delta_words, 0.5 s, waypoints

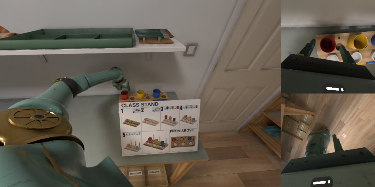R 408 486 -32, 4 100 4, 75 0 -66, 30. L -136 503 671, 9 90 42, 98 0 -20, 80. Base. Head 41 39. Camera 629, 0 63 78, 100 0 0

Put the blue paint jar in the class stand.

R right 0 L left 59 down 1 near 33 tipnear 5 cw 5 tipleft 2 open 1 B500500500
